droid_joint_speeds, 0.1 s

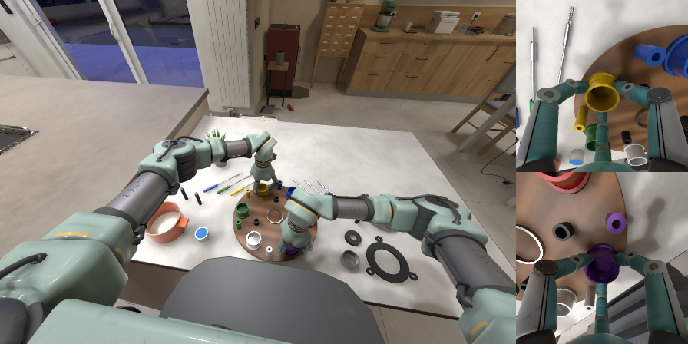R joints 65 24 -93 119 -152 109 48, 359 -62 51, 0 0 -100, -98 -21 0, 43, tips 0 -29 146, 25 15 146, -26 14 146. L joints 75 12 -95 63 -127 91 -58, 584 70 52, 0 0 -100, 11 -99 0, 43, tips 0 30 146, 26 -15 146, -25 -14 145. Torso joints 431. Base. Camera 106 12 666, 68 11 -73, 16 -99 0

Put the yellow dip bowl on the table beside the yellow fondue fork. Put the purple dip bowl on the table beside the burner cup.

[0.20, 0.04, 0.10, 0.21, 0.15, 0.18, 0.02, 0.80, 0.000, 0.000, 0.000, 0.000, 0.000, 0.000, 0.000, 0.000, 0.000, 0.24, 0.20, 0.01, 0.41, 0.05, 0.23, 0.16, 0.80, 0.000, 0.000, 0.000, 0.000, 0.000, 0.000, -0.002, 0.000, 0.010, 0.000, 0.000, 0.000, 0.00]
